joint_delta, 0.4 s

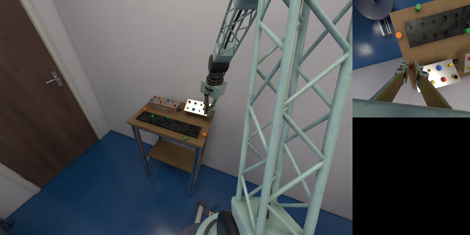R joints 24 24 120 -2 28 45, 639 -274 999, 12 -7 -99, 92 39 9, 12. Torso joints 82. Base. Head -21 39. Camera 60 180 1523, 72 -28 -63, -36 -93 0

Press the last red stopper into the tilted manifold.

R457491549227401703498 B500500500 E500500
